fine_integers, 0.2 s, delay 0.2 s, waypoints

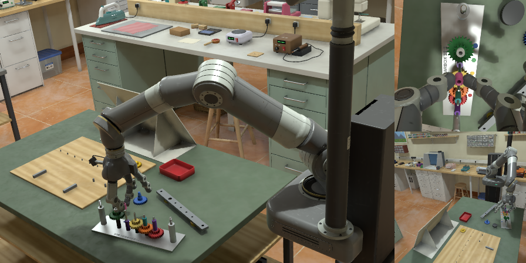R 602 310 118, 0 0 -100, 25 -97 0, 9, tips 0 -19 175, 30 101 174, 0 13 178, -30 100 174. Base. Camera -591 1182 1042, 63 -65 -43, -74 -66 -8
60164,31014,11789,31123,4031,-9,872,0,-1903,17540,3034,10102,17401,0,1299,17779,-3034,10037,17414,0,0,0

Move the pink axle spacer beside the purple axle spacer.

60228,30976,11453,31132,4066,32,0,0,-1123,17259,3034,9965,17464,0,-131,17194,-3034,9518,17592,2,2,2
